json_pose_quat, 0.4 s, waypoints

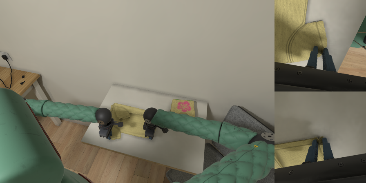R 589 -104 14, 1 0 -100, -99 -10 -1, 14. L 496 132 14, 0 0 -100, -99 -10 0, 14. Base. Camera 47 -284 1017, 62 29 -73, 38 -92 -4
{"right": {"position": [0.589, -0.104, 0.014], "rotation": [0.004, -0.743, 0.670, -0.002], "gripper": 0.014}, "left": {"position": [0.496, 0.132, 0.014], "rotation": [0.000, -0.743, 0.670, -0.002], "gripper": 0.014}, "base": [0.000, 0.000, 0.000]}

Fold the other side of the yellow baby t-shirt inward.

{"right": {"position": [0.593, -0.104, 0.011], "rotation": [0.002, -0.743, 0.669, 0.000], "gripper": 0.007}, "left": {"position": [0.501, 0.133, 0.011], "rotation": [0.004, -0.742, 0.670, -0.003], "gripper": 0.009}}
